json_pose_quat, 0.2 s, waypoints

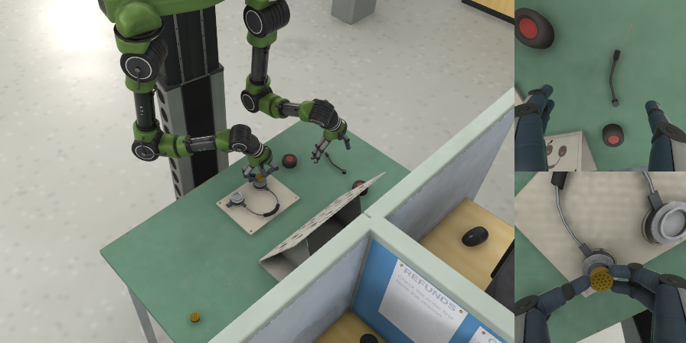R 293 63 895, 0 -1 -100, -33 -94 1, 22, tips 0 -20 128, 12 19 130, -12 19 130. L 362 345 942, 0 0 -100, 13 99 0, 126, tips 0 75 145, 12 -74 147, -12 -74 147. Base. Camera 1346 -614 2307, -57 36 -74, 53 85 0
{"right": {"position": [0.293, 0.063, 0.895], "rotation": [0.004, 0.986, -0.168, 0.000], "gripper": 0.022, "thumb": [0.000, -0.020, 0.128], "index": [0.012, 0.019, 0.130], "middle": [-0.012, 0.019, 0.130]}, "left": {"position": [0.362, 0.345, 0.942], "rotation": [0.000, -0.063, -0.998, 0.000], "gripper": 0.126, "thumb": [0.000, 0.075, 0.145], "index": [0.012, -0.074, 0.147], "middle": [-0.012, -0.074, 0.147]}, "base": [0.000, 0.000, 0.000]}

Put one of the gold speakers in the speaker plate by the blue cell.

{"right": {"position": [0.293, 0.064, 0.892], "rotation": [-0.002, 0.985, -0.174, -0.003], "gripper": 0.008, "thumb": [0.000, -0.015, 0.126], "index": [0.012, 0.016, 0.128], "middle": [-0.012, 0.016, 0.129]}, "left": {"position": [0.362, 0.345, 0.943]}}
